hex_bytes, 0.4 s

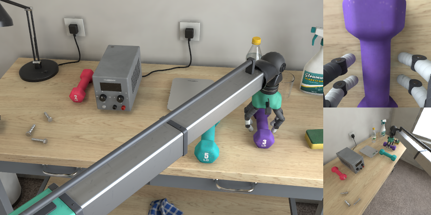R 319 868 1012, 0 100 0, -99 0 14, 59, tips 18 -38 146, 18 37 146, -18 38 146, -18 -37 146. Camera 895, -2 61 79, 100 3 0

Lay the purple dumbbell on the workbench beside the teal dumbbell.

800800826800800800884800800800800800800800800800800800800
